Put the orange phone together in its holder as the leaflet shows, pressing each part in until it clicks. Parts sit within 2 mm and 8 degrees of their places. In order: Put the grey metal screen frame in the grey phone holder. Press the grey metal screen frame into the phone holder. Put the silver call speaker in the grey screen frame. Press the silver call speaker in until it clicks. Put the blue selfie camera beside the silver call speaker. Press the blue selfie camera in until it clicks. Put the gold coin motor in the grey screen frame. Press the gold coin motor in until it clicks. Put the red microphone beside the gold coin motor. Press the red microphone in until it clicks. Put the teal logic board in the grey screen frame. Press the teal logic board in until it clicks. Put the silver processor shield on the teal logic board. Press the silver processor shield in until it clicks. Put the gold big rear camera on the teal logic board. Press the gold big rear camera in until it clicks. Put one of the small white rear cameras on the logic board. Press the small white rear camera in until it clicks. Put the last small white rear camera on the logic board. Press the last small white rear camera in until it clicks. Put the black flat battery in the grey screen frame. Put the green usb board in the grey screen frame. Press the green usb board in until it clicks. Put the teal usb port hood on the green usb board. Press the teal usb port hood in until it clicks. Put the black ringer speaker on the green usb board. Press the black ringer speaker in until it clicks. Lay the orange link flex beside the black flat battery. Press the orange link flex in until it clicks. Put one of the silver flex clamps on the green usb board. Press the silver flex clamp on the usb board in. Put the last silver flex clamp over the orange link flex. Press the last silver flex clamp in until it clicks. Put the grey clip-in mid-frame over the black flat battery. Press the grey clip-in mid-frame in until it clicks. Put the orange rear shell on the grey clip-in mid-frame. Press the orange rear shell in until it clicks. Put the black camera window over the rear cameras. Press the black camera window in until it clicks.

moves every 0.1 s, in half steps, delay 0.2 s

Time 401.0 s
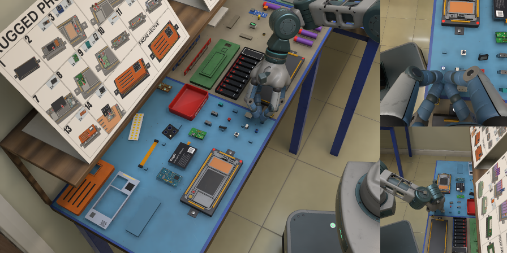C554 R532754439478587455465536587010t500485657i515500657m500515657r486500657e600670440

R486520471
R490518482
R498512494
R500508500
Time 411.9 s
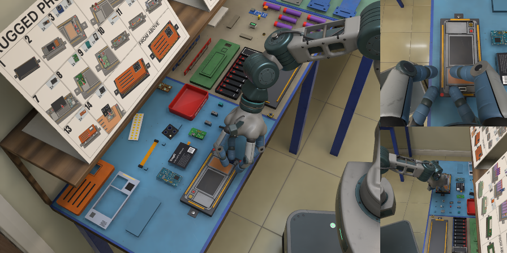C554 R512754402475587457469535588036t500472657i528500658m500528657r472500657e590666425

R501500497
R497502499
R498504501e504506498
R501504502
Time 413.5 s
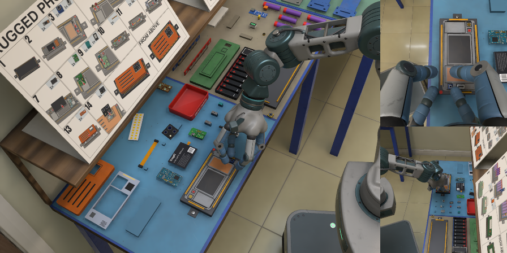C554 R512753403475586456469536588040t500472657i528500658m500531659r472500657e590667426

R480482504
hold
hold
hold
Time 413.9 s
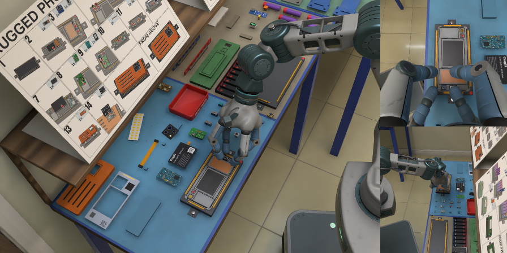C554 R509748404475586456469536588037t500472657i528500658m500529658r472500657e588667427

R508498529500510500500
R518496562500520500500
R529492594498530501500
R535494613498538501500
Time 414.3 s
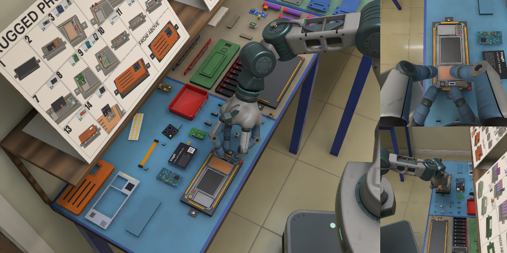C554 R510748408473586458474536590037t500472657i528500658m500528658r472500657e589666427

R539494623498542501500e555500518
R539494623499542503500e549506518
R539496623499542503500
R537498623501542502500t500494500i506500500m500505500r494500500
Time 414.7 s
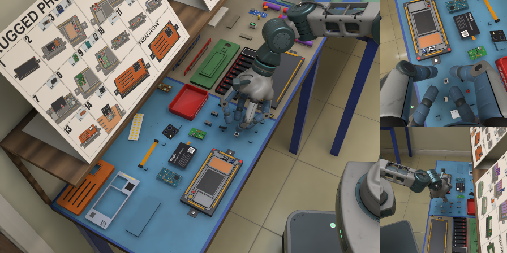C554 R517747433461585466500537593037t500472657i528500658m500528658r472500657e600665431

R537496623501540502500t500482500i518500500m500517500r482500500
R538496621498542501500t500475501i528500500m500528500r471500500
R536498621498542501500t500468501i535500500m500535500r465500500
R537496623501542502500t500464499i538500499m500538499r462500499
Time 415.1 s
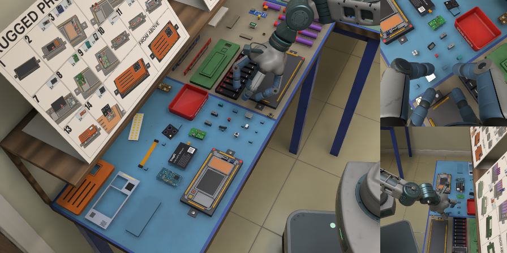C554 R525746460451584479527538588059t500460658i539500658m500538658r462500658e608666435

R537496623501542502500t500461499i539500499m500539499r461500499e520514526
R536498621501542502500t500474499i527500499r473500499e516518528
R536498621501542502500i515500499r485500499e511516530
R534496622503542503500t500497499m500505499e507514532
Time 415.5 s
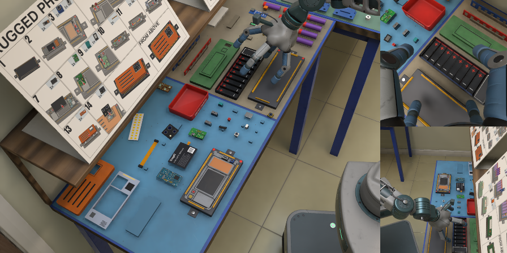C554 R533745487446584495553539575151t500413658i584500658m500584659r416500658e612668441

R534496622503542503500e503516533
R536498621501542502500t500499500e500518535
R534498622501542502500e495522539
R533496619503540501500e492522538
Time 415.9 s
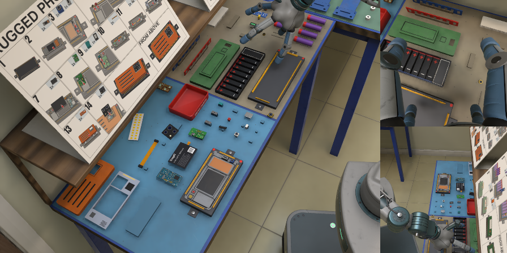C554 R541744514445583512573540555160t500407657i593500657m500593658r407500657e614672449

R527496595503532501500e494520531
R518498564503524501500
R509500531
R501498508503504501500
